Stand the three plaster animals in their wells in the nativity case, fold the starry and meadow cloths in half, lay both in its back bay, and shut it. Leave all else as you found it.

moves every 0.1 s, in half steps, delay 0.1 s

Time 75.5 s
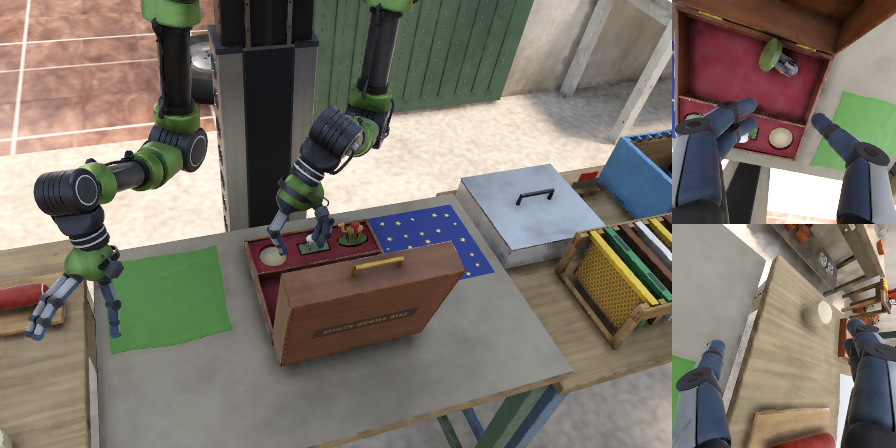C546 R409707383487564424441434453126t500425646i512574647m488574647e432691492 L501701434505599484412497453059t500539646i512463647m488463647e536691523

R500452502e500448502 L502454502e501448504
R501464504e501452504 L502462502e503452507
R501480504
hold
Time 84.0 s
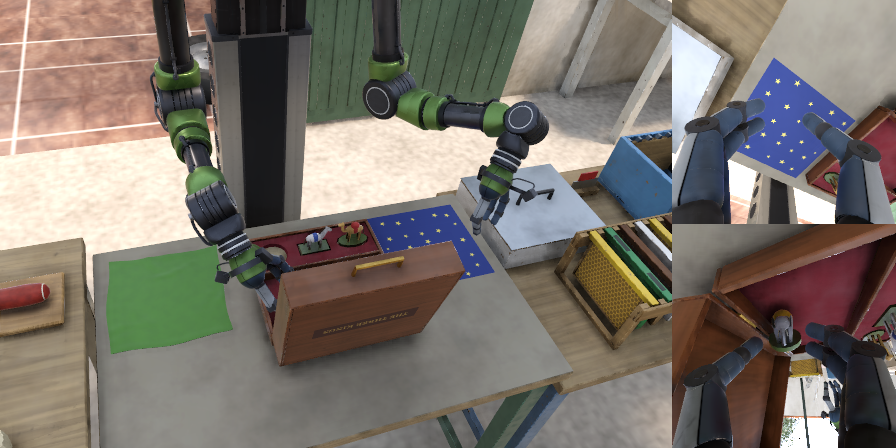C546 R496725420564577503495500600046t500468645i512531647m488531647e430681517 L603713467503600492433495425040t500529645i512472647m488472647e549679539

R496500501
L496498501
hold
hold
hold
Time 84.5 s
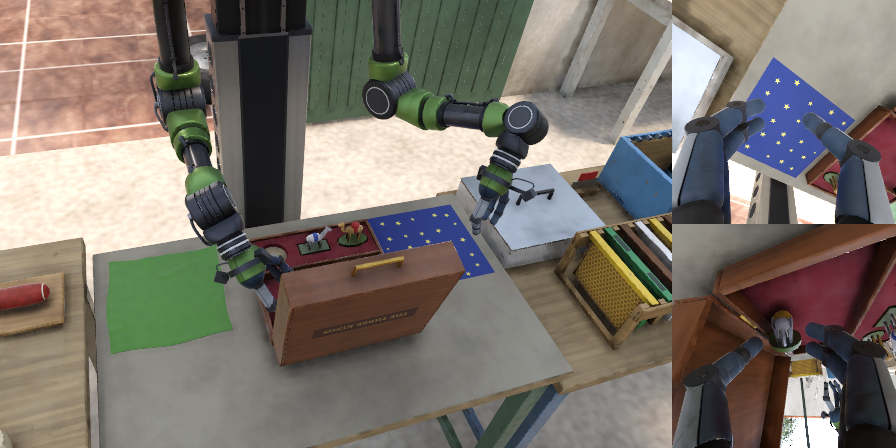C546 R496725420564577503495500600046t500468645i512531647m488531647e430681517 L602713467503600492433495425040t500529645i512472647m488472647e549679539

R502502502 L500500502
R504508501500500498500t500504500i500497500m500497500
R510514501t500502500i500498500m500498500
R512518500501498496500t500505499i500496499m500496499
R516522502501498496500t500500501i500499500m500499500
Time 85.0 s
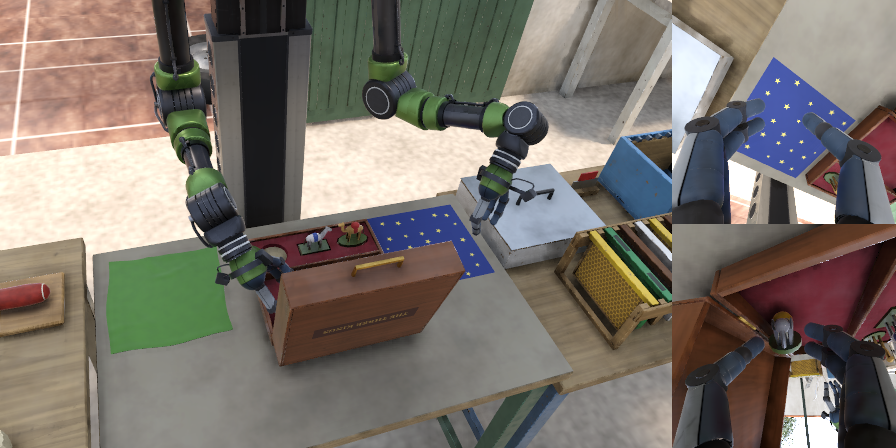C546 R496727420564577504495500600042t500470645i512529647m488529647e430681517 L602713467502600492433495426040t500529645i512472647m488472647e549679539

R518526503501498496500t500505499i500496499m500496499
R520526503t500499501i500500501m500500501
R518524503500500498500t500499500
R518524503
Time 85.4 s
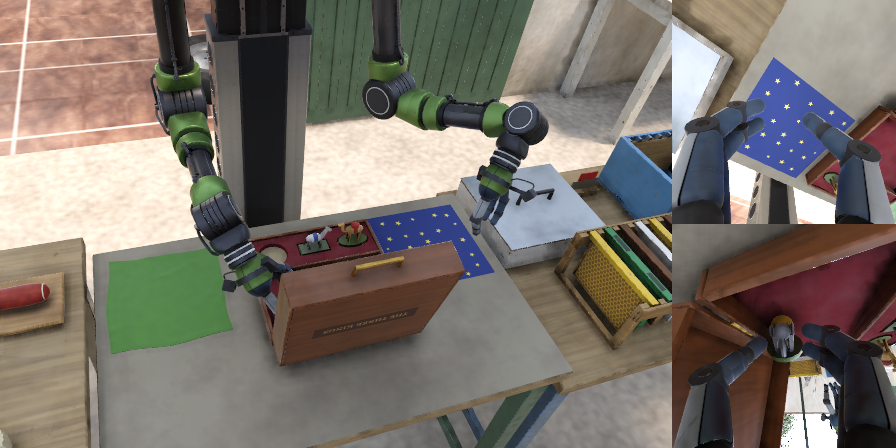C546 R500731420566575505493499600036t500473645i512527646m488527646e431681515 L603713467503600492433495425040t500529645i512472647m488472647e549679539

R520526503
R522524503 L498498502
R520522503
R518520503
